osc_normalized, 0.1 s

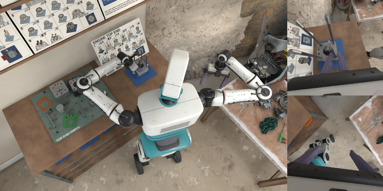R 197 -388 179, -18 10 -98, -50 -87 0, 128. L 489 43 134, 16 -47 -87, -94 -33 1, 20. Base. Camera -369 290 1465, 43 -14 -89, -28 -96 2

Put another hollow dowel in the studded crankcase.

[0.000, 0.000, 0.000, 0.000, 0.000, 0.000, -1.00, -0.002, 0.003, 0.007, 0.000, 0.000, 0.000, 0.69, 0.000, 0.000, 0.000]
